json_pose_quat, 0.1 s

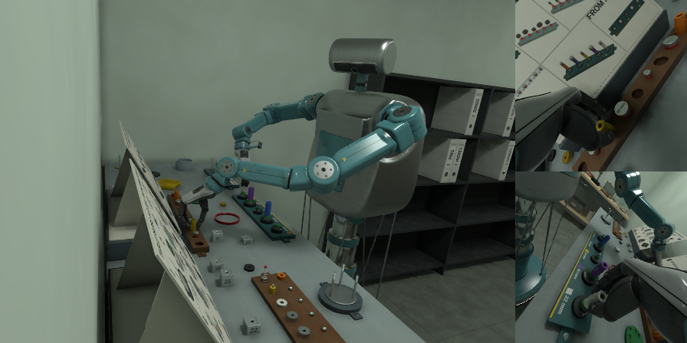R 344 -265 82, 0 0 -100, 26 97 0, 13, tips 15 29 124, 24 57 126, 6 58 125. L 625 13 45, 0 0 -100, -97 25 0, 16, tips 15 -29 124, 24 -61 125, 6 -59 126. Base. Camera 879 1018 514, -40 -88 -26, -91 39 10
{"right": {"position": [0.344, -0.265, 0.082], "rotation": [0.001, -0.132, -0.991, 0.000], "gripper": 0.013, "thumb": [0.015, 0.029, 0.124], "index": [0.024, 0.057, 0.126], "middle": [0.006, 0.058, 0.125]}, "left": {"position": [0.625, 0.013, 0.045], "rotation": [0.001, -0.610, 0.792, 0.002], "gripper": 0.016, "thumb": [0.015, -0.029, 0.124], "index": [0.024, -0.061, 0.125], "middle": [0.006, -0.059, 0.126]}, "base": [0.000, 0.000, 0.000]}

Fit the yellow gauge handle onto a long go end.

{"right": {"gripper": 0.001, "thumb": [0.017, 0.041, 0.121], "index": [0.023, 0.051, 0.123], "middle": [0.006, 0.052, 0.123]}, "left": {"position": [0.625, 0.014, 0.045], "gripper": 0.010, "thumb": [0.015, -0.030, 0.124], "index": [0.024, -0.056, 0.125], "middle": [0.006, -0.056, 0.125]}}
